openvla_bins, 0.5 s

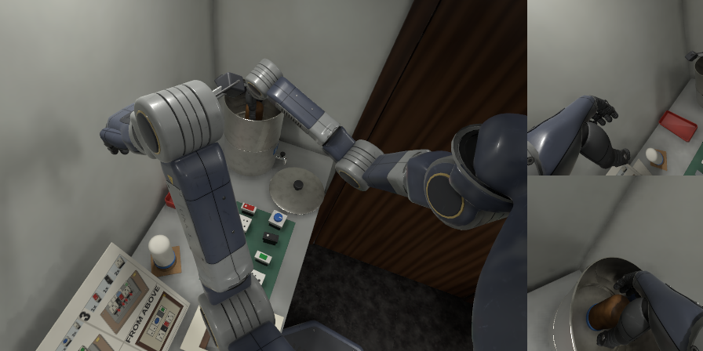R -35 -198 995, -9 58 81, -3 -82 58, 83, tips 15 -2 124, 21 95 126, 4 96 125, -13 96 121, -28 96 107. L -182 -35 540, -13 49 86, 72 64 -25, 58, tips 15 -10 124, 21 -83 126, 4 -84 125, -12 -84 122, -27 -86 110. Base. Camera 1638, 9 -58 -81

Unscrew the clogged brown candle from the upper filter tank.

127 129 126 135 88 72 221 128 128 128 128 128 128 128 128 128 128 128 128 128 128 128 119 146 146 147 149 181 109 128 125 128 128 129 128 128 128 128 128 128 128 127 129 128 128 128 128
